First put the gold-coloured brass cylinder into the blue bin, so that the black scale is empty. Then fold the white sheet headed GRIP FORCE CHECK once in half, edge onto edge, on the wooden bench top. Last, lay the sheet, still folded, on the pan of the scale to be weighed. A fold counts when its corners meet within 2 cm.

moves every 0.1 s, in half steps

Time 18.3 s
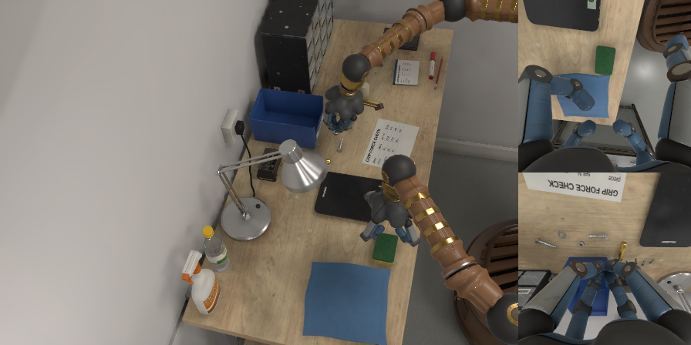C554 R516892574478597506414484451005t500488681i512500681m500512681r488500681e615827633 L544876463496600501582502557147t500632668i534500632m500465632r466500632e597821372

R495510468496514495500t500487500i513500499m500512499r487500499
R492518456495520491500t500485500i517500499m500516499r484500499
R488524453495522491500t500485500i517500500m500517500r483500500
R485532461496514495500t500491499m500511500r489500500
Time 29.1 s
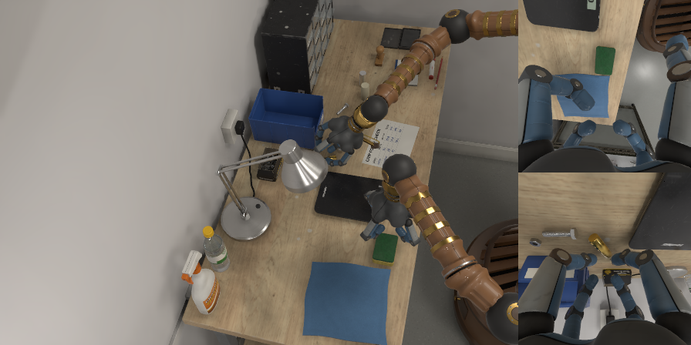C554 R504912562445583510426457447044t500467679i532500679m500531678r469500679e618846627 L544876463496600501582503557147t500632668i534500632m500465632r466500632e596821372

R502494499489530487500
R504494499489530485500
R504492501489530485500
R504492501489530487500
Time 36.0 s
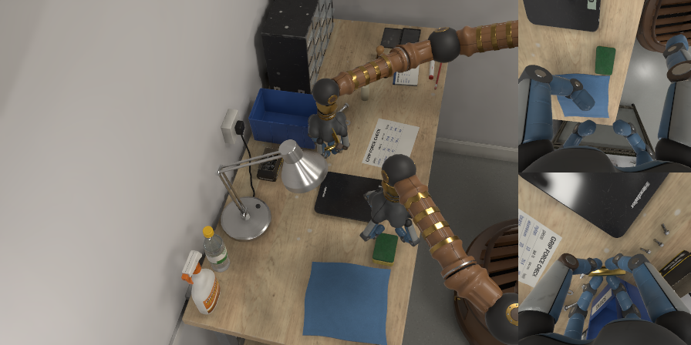C554 R508908564499600501412499547022t500480677i518497676m497521676r478504677e605841605 L544876463496600501582502557147t500632668i534500632m500465632r466500632e596821372

R515458525507466508500t498515491m515482489
R514462529507466508500t498515491m516482489
R513472532509466508500t498515491
R513482533509464508500t498515491e512492536
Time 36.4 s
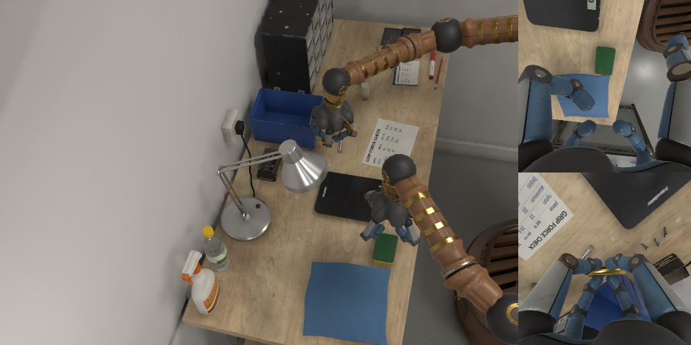C554 R510900570491599507403490522022t500480677i518497676m497521676r478504677e609840614 L544876463496600501582503557147t500632668i534500632m500465632r466500632e596821372

R512488534509466508500t498515491e515492537
R510492537507466508500t498515491e517496537
R513496538506466506500t498515491
R512498540508466506500t498515491
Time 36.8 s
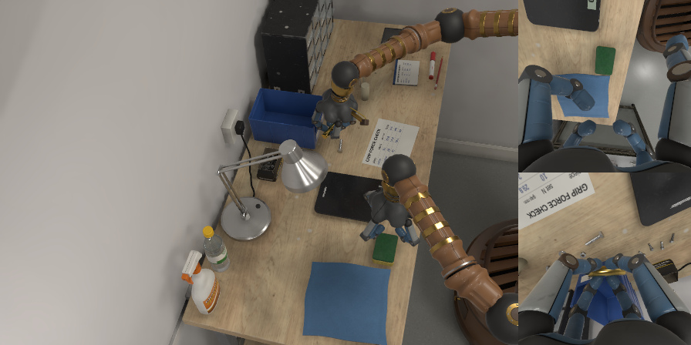C554 R512899577484598509401484497022t500480677i518497676m497521676r478504677e614840624 L544876463496600501582502557147t500632668i534500632m500465632r466500632e596821372

R509498539509466508500t498515491
R505496539507466508500t498515491
R498496537507468508500t498515491
R489498535507470508500t497515491
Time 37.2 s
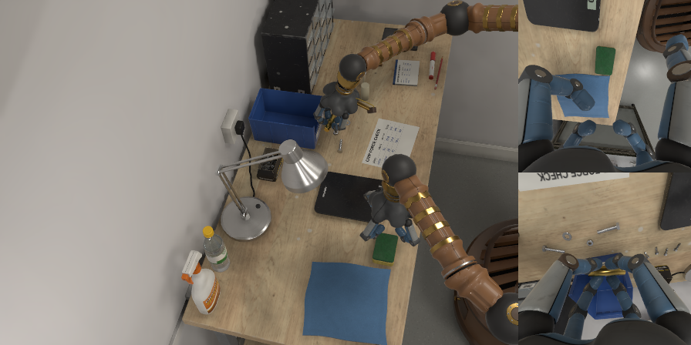C554 R512899585475596510407479471022t500480677i518497676m497521676r478504677e620840633 L544876463496600501582502557147t500632668i534500632m500465632r466500632e597821372

R467500539506478504500t497515491e495482504
R444500540503488503500t497516491e477476482
R431498534501494502500t497516491e467476465
R429498526501494502500t497515491e461476454
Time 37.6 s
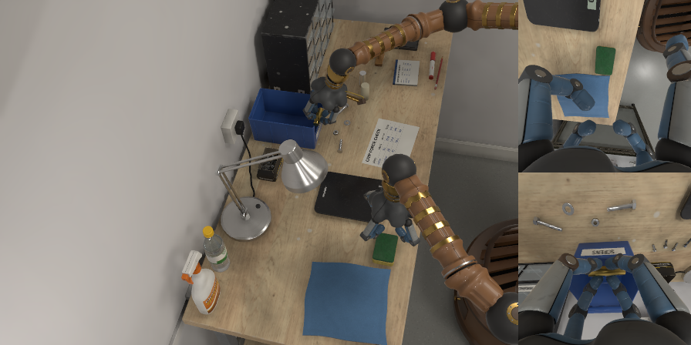C554 R500900594471595509413478456022t500480677i518497676m497521676r478504677e616836631 L544876463496600501582503557147t500632668i534500632m500465632r466500632e597821372

R426498525501494504500t497516491e459476446
R430506524501494504500t497516491e458478438
R442526522501496504500t497516491
R453544516501496504500t497516491
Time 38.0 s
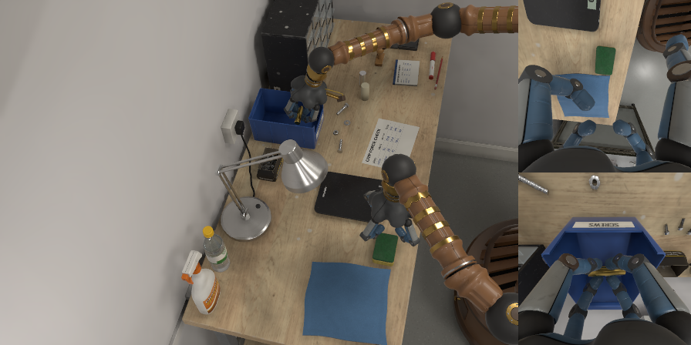C554 R485903599470595508415478452022t500480677i518497676m497521676r478504677e608832619 L544876463496600501582503557147t500632668i534500632m500465632r466500632e596821372

R473558509t497516491
R491562503t497516491
R501552502t497516491
R504538501t497516490
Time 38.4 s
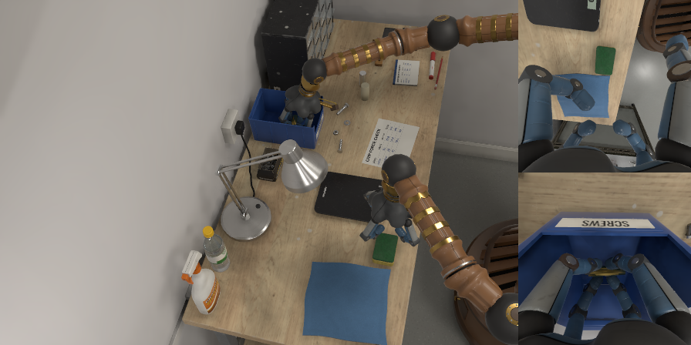C554 R480916601470595508416477451022t500480677i518497676m497521676r478504677e605835610 L544876463496600501582503557147t500632668i534500632m500465632r466500632e597821372

R504528501t497516490r522483486
R504522501t497516490
R504512501t497516491
Rt497516491
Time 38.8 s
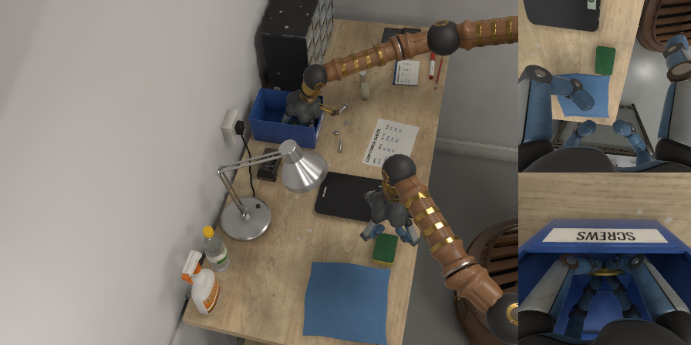C554 R480921601469595509416477451022t500480677i518497676m497521676r478504677e605838608 L544876463496600501582503557147t500632668i534500632m500465632r466500632e597821372

R504496499501500502500t497516490
Rt497516490
Rt497516490
R505498502t498512493i485508491m507486492r518491489
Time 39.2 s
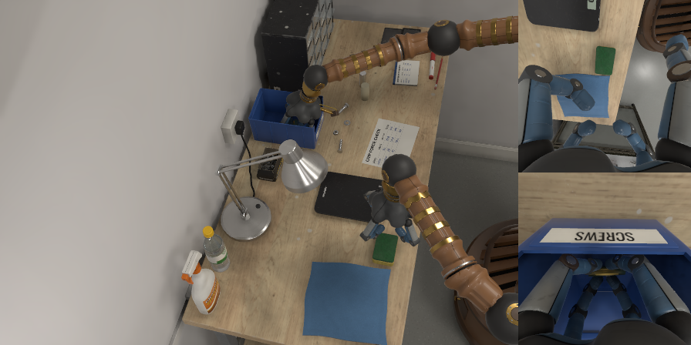C554 R480921601469595509416477451022t500480677i518497676m497521676r478504677e605838608 L544876463496600501582503557147t500632668i534500632m500465632r466500632e597821372

Rt499504498i495504498m504495498r506496497
Rt500499500i501500500m500501500r499500500
Rt500498500m500501500r499499500
Rt500498500i502501500m501502500r498498500
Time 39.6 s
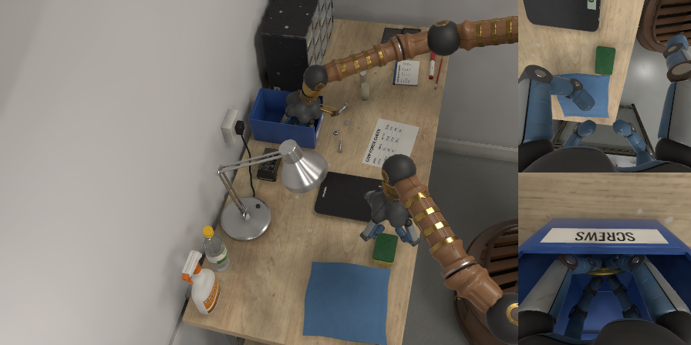C554 R480921601469595509416477451025t500479677i519496676m496523677r476505677e605838608 L544876463496600501582503557147t500632668i534500632m500465632r466500632e597821372

Rt500497500i503501500m501502500r498498500
Rt500494500i507501500m501506500r495499500
Rt500493501i508502501m502507501r494497501
Rt500493502i508503502r495497501
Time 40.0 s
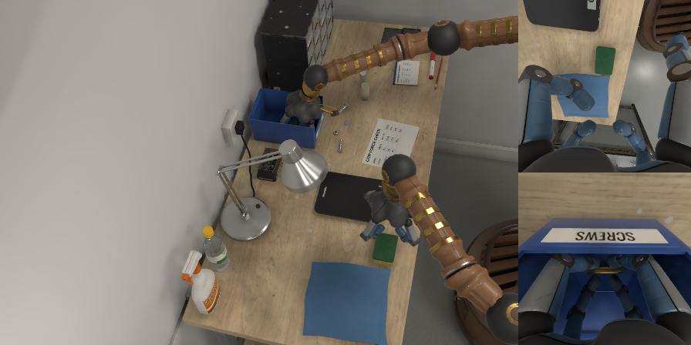C554 R480921601469594509416477451035t500474677i526498677m498529677r471503678e605838608 L544876463496600501582503557147t500632668i534500632m500465632r466500632e597821372

Rt500493503m502502502r497497501
Rt500493503
Rt500493503i503501501m501500501
Rt500493503i502501501
Rt500492503
hold
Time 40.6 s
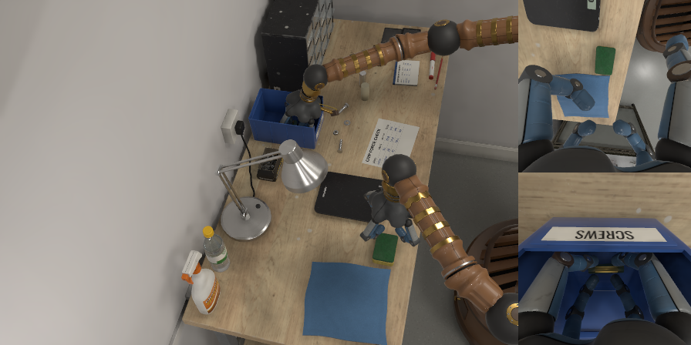C554 R480920601469595509416477451040t500471678i530500679m500530679r470501678e605838608 L544876463496600501582503557147t500632668i534500632m500465632r466500632e596821372

R506498500t500489502i504500500m500503500r497499500
R506472500t500488502i504500500m500505500r496499500
R505440502t500489502m500504500e494472513
R503410503t500500499e494458519
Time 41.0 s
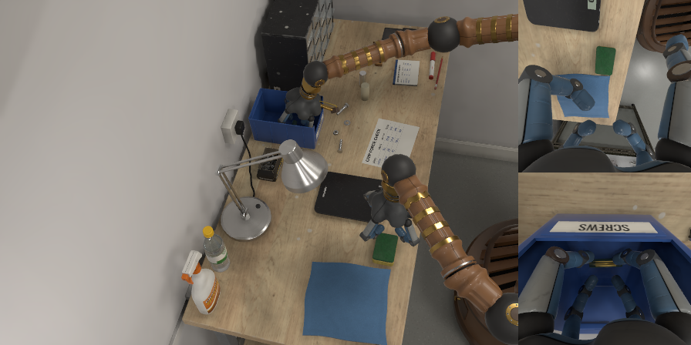C554 R480917600469595509416477451054t500460680i534500679m500533679r467500678e605835611 L544876463496600501582502557147t500632668i534500632m500465632r466500632e596821372

R504394501t500505499e493452517
R512390498t500506499
R521396495
R547424488t500502500
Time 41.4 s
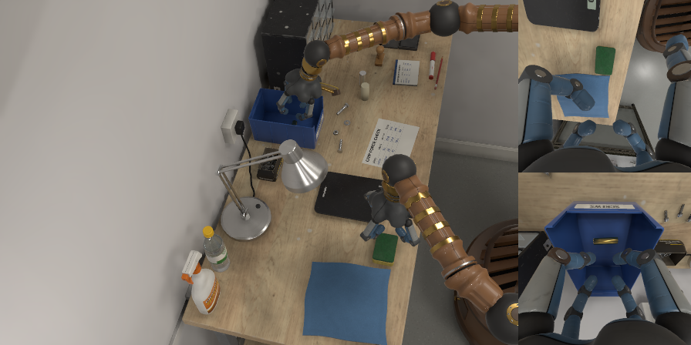C554 R482892600468594509416476451051t500464679i534500679m500535679r466500678e607826619 L544876463496600501582502557147t500632668i534500632m500465632r466500632e597821372

R574452481e530498557
R592474477
R601486474
R607498478495500498500
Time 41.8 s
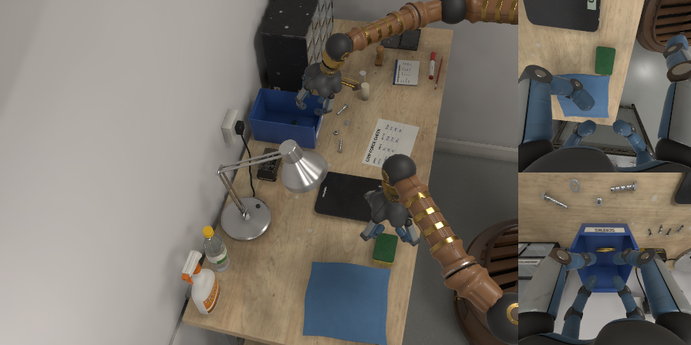C554 R500885595467594509416476451050t500465679i534500679m500535679r466500678e617830634 L544876463496600501582502557147t500632668i534500632m500465632r466500632e597821372

R609504486489502498500e562540557 L503498503
R609514497480504498500e573548560 L501504523
R608520506477504500500e584562556 L498512551498500501500
R607524510475504500500e595570550 L496520575
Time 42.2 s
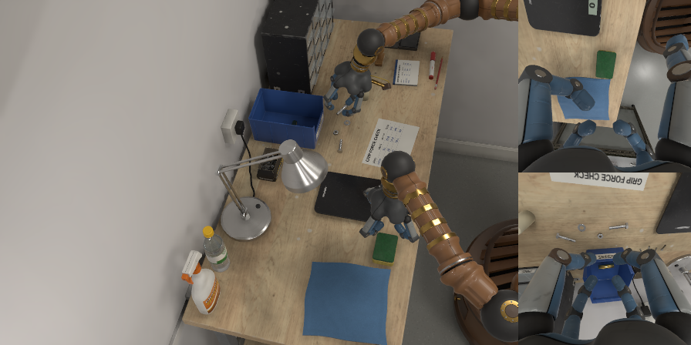C554 R524887593466594499416469456050t500465679i534500679m500535679r466500678e634841648 L544878468496600501582503557147t500632668i534500632m500465632r466500632e593822376

R608524512472504499500e601572542 L497522590
R609524509472506499500e606572532 L496524594499502503500
R608524508475506500500e611574521 L496524594497502503500
R608524508475504500500e616574513 L496524594
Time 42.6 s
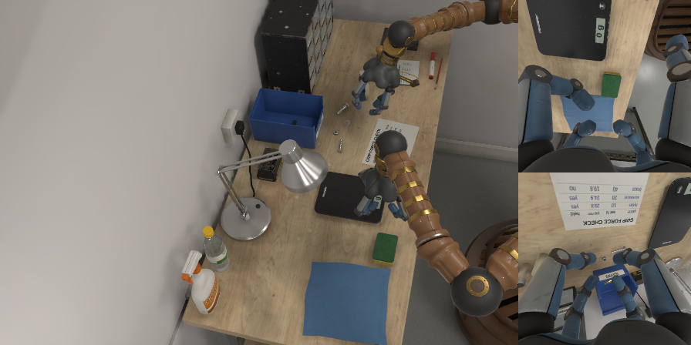C554 R547892594464592483415460467050t500465679i534500679m500535679r466500678e659857656 L542883488496600499583504556147t500632668i534500632m500465632r466500632e580824391

R609526509475504500500e621574503 L497524596499500503500
R606524508475504500500e622570492 L498524594499502503500
R604524507475504500500e623566482 L497524592
R597522507477504500500e618560475 L495524586
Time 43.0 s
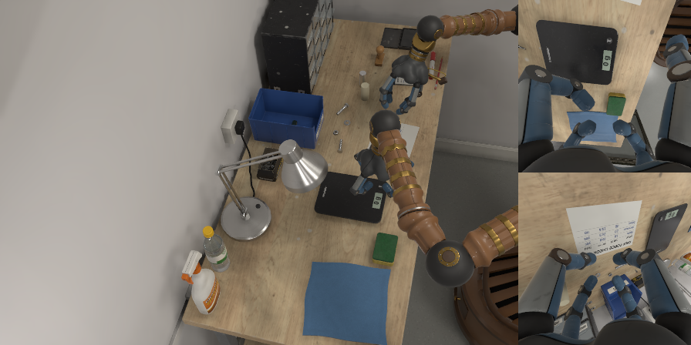C554 R570898596461586467414453478050t500465679i534500679m500535679r466500678e688873655 L541889509495600497583506556147t500632668i534500632m500465632r466500632e570826410

R591520507478504499500e609552467 L495522578501500502500
R586520505478504499500e604544463 L495520573499500504500
R584518503479502501500e604522475 L497518571
R584518503481502500500e606488500 L497518571501502502500
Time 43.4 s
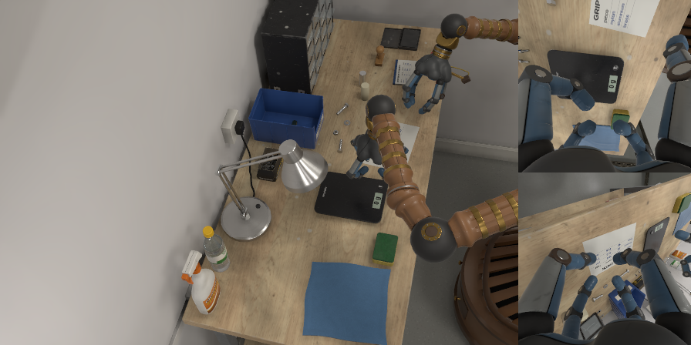C554 R588902596459579456415449488050t500465679i534500679m500535679r466500678e713883647 L540894527494600496583507556147t500632668i534500632m500465632r466500632e564828427

R587520506481502500500e614460518 L496520575499502503500
R594522508477504500500e623440521 L496524582
R588524504478504499500e614436518 L496526575
R571528497484502501500e585440515 L497526558
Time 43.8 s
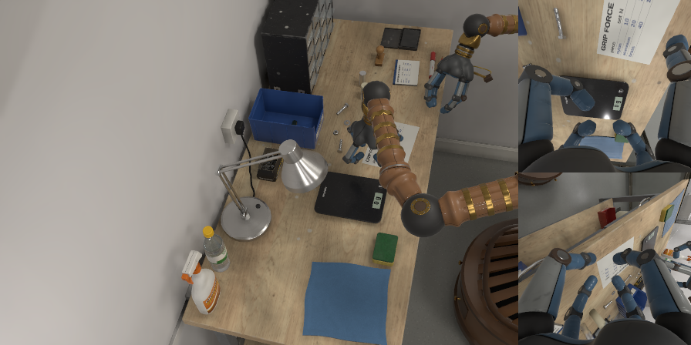C554 R605906597457573447415448498050t500465679i534500679m500535679r466500678e740872650 L539899542494600495583508555147t500632668i534500632m500465632r466500632e561829445

R554534490485500501500e559428531 L496528546
R546538486487500500500e537410547 L493532541501502502500
R537550479e511414551 L490542539
R526564472e485432549 L492552539
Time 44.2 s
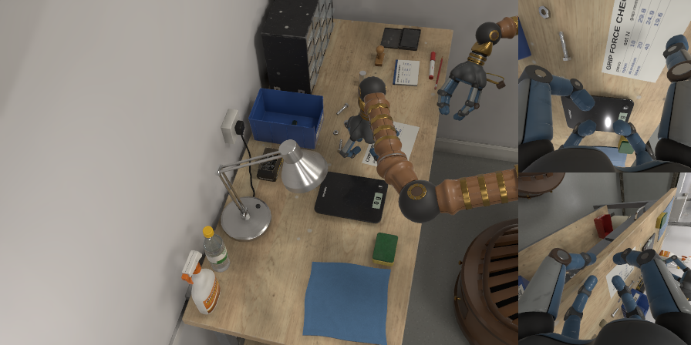C554 R617915594455567440415447504050t500465679i534500679m500535679r466500678e750855658 L537907555493600494583509554147t500632668i534500632m500465632r466500632e562832456

R516560471e470452542 L493550530
R511546477e470470529 L494538519
R507524485e480484517 L498518507
Re490496508 L503504501
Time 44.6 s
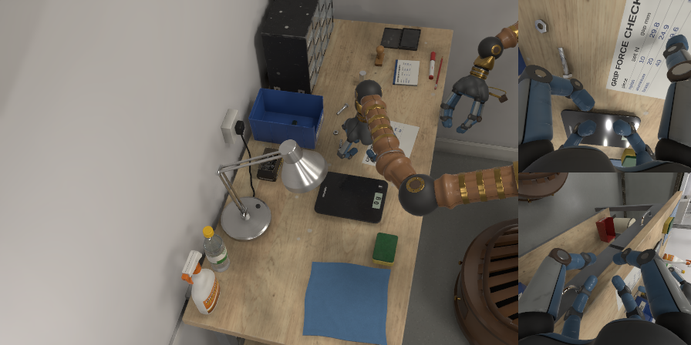C554 R620925589456567440415447504050t500465679i534500679m500535679r466500678e745848664 L535916560493600495584509554147t500632668i534500632m500465632r466500632e563836462

hold
hold
hold
hold
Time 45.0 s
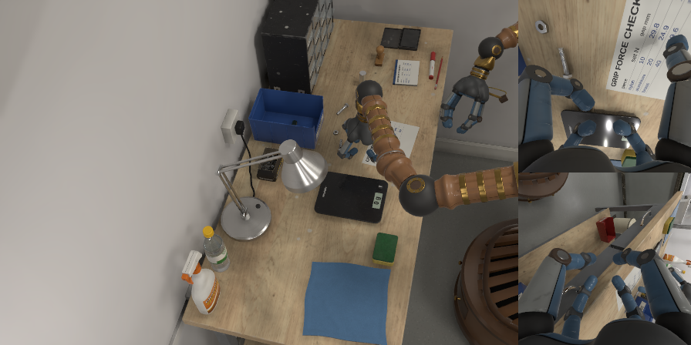C554 R620925589456567440415447504050t500465679i534500679m500535679r466500678e745848664 L535916560493600495583509554147t500632668i534500632m500465632r466500632e563836462

R499500498 L501500496
R499502496
R499500496500502500500 L501498496
hold
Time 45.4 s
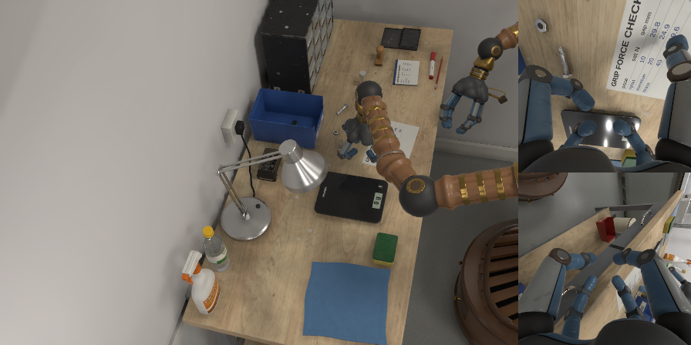C554 R619926589455567440415447505050t500465679i534500679m500535679r466500678e745848664 L535916560493600495583509554147t500632668i534500632m500465632r466500632e563836462

R501498497
hold
L501504497
L501518497
L502530499
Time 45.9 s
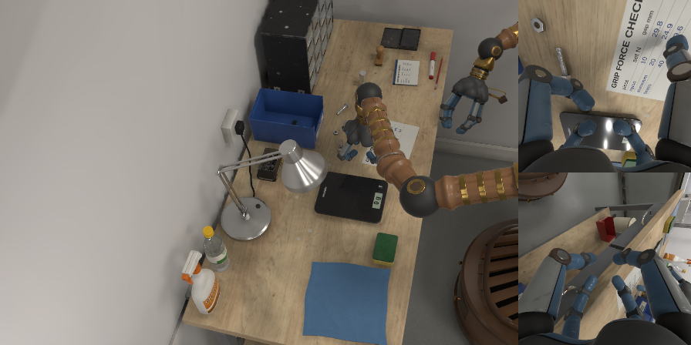C554 R619926589455567440415447505050t500465679i534500679m500535679r466500678e745848664 L535919560493600495583509554147t500632668i534500632m500465632r466500632e563837462

L502530499
L501524497
L501518496
L506514494
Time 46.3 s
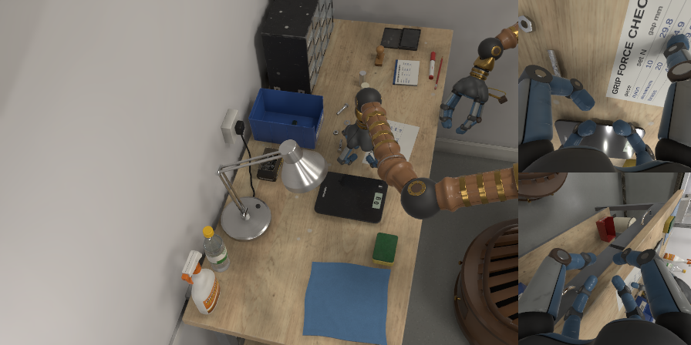C554 R619926589455567440415447505050t500465679i534500679m500535679r466500678e745848664 L535924560493600495584508554148t500633667i534500632m500465632r466500632e564840462

L529508492500506500500e501502496
L554504490499512503500t500499501e500502487
L564502489499514504500e502506487
L566504488499514503500e502506489
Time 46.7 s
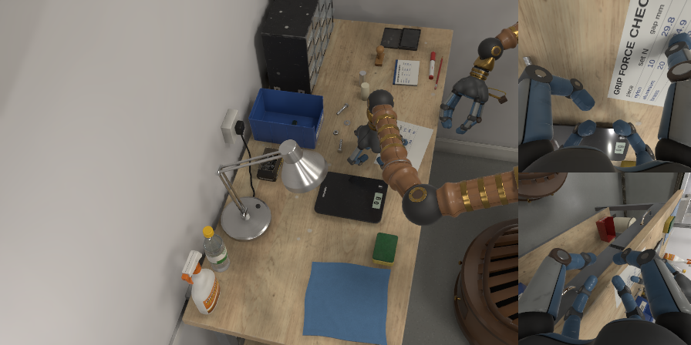C554 R619926589455567440415447505050t500465679i534500679m500535679r466500678e745848664 L544924559493600497587507549150t500635666i534500632m500465632r466500632e565842458

L564502491497514503500
L560502490497512503500
L549504490497510503500
L537502492497508503500
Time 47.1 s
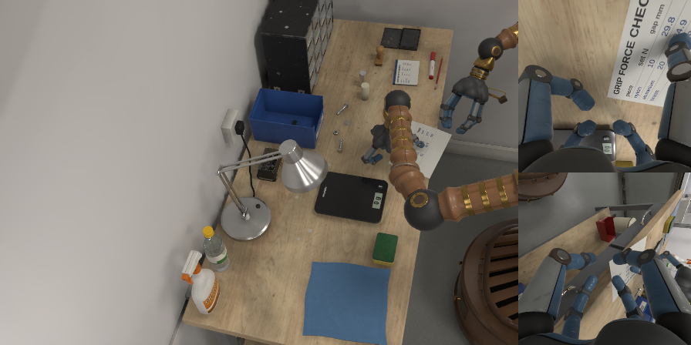C554 R619926589455567440415447505050t500465679i534500679m500535679r466500678e745848664 L557924557493600498591507541150t500635666i534500632m500465632r466500632e565843455

L521494495
L509484497e494486508
L497468492499502503500e490476501
L483460480498506501500
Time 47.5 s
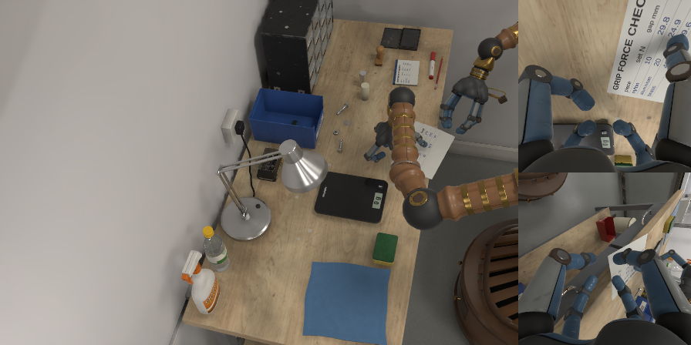C554 R619926589455567440415447505050t500465679i534500679m500535679r466500678e745848664 L558920556492600497592509539148t500633668i534500632m500465632r466500632e565841455

L459476461500510500500
L442494448500512500500
L442502448500512500500e498486458
L451500455500512500500e497484467
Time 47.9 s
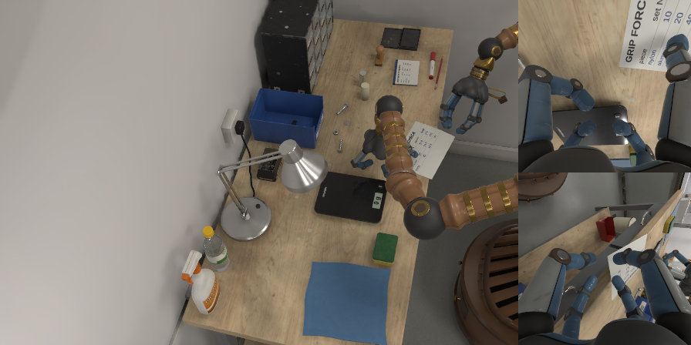C554 R619926589455567440415447505050t500465679i534500679m500535679r466500678e745848664 L546918546492600497595509530148t500633668i534500632m500465632r466500632e564838446

L462500464500510500500e500490475
L476500474500506500500
L489500487
hold
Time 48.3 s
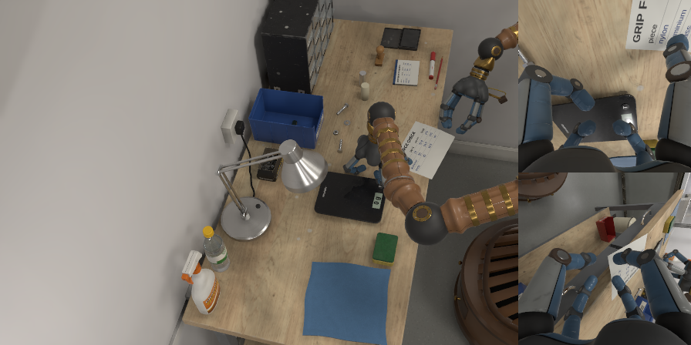C554 R619926589455567440415447505050t500465679i534500679m500535679r466500678e745848664 L541919542492600498596509526148t500633668i534500632m500465632r466500632e564836441

hold
R493508485e470494517 L504512499
R484518472e448490526 L506526498
R478516467e448504515 L504530499
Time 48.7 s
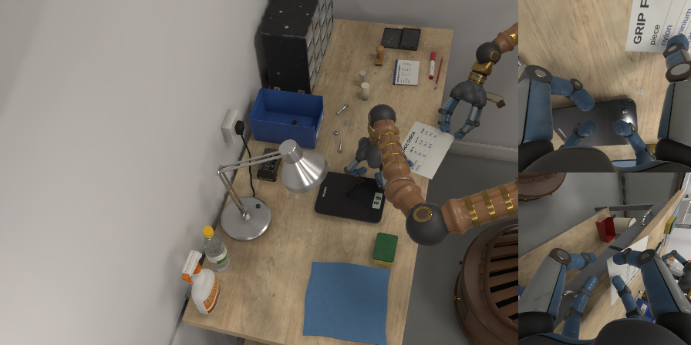C554 R617928586455567440415447505050t500465679i534500679m500535679r466500678e739847667 L542922542492600498596509526148t500633668i534500632m500465632r466500632e564838441

R478506467e463520502 L499522498
R481500468 L499510496
R484496472
R492496484
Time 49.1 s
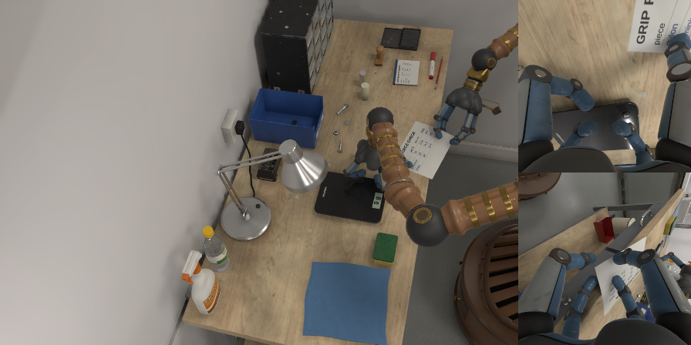C554 R612929580455567440415447505050t500465679i534500679m500535679r466500678e733851667 L542924542493600498596507527150t500634667i534500632m500465632r466500632e565839441

R498498494
hold
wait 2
R501490497t500504500i497500500m500497500r502500501
R501482497t500506500i495500500m500495500r504500501
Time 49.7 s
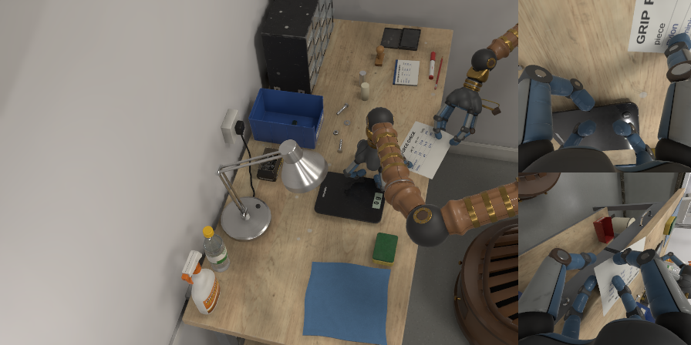C554 R612928580455567440415447505048t500466679i534500679m500534679r466500679e733851667 L542924542493600498596507527150t500634667i534500632m500465632r466500632e565840441

R501482497t500506500m500495500r505500500
R503486497t500506500i495500500m500495500r506500500
R504488499t500506500i495500500m500495500r506500500
R504492501t500506500i495500500m500495500r506500500
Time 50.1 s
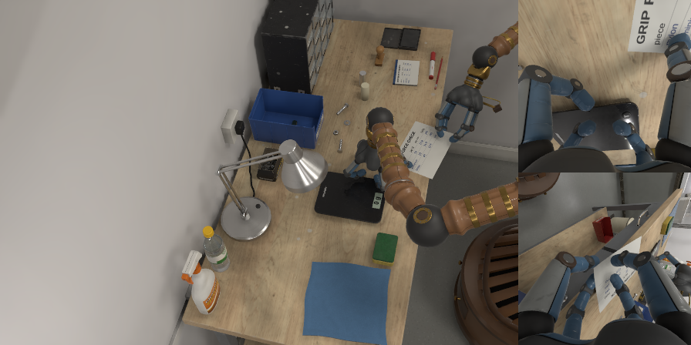C554 R612925580455567441415447505034t500474679i528500679m500528679r472500679e733850667 L542924542493600498596507527150t500634667i534500632m500465632r466500632e565840441

R506496498t500506500i495500500m500494500r506500500
R506500498t500506500i495500500m500494500r506500500
R504500499t500506500i495500500m500494500r506500500
R504498499t500506499i494500499m500494499r507500499
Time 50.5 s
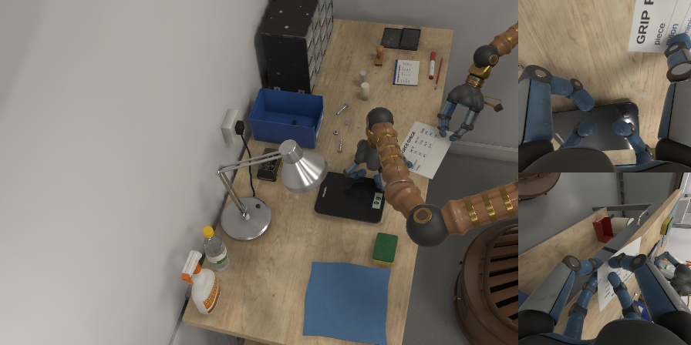C554 R613925580455567440415447505020t500482680i522500679m500521679r479500680e734849667 L542924542493600498596507527150t500634667i534500632m500465632r466500632e565840441

Rt500506499i494500499m500494499r507500499
Ri495500500m500494500r506500500
Ri496500500m500495500r505500500
Ri495500500m500495500
